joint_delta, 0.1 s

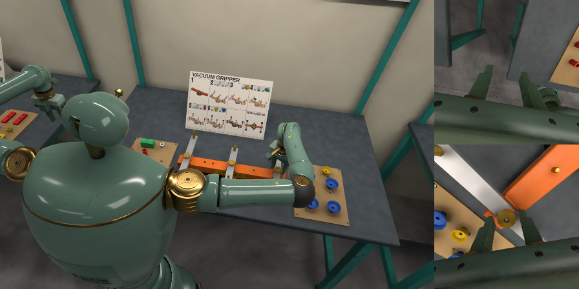R joints 96 84 -97 93 -121 99 10, 410 -534 115, 0 0 -100, 52 85 0, 40. L joints 129 79 -110 115 142 -121 76, 391 402 242, 0 0 -100, -1 -100 0, 45. Torso joints 338. Base. Camera -360 -377 1019, 69 10 -72, 17 -99 3

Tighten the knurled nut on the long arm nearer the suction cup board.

R513498486499501499206500 L499500500499499501499500 B500500500
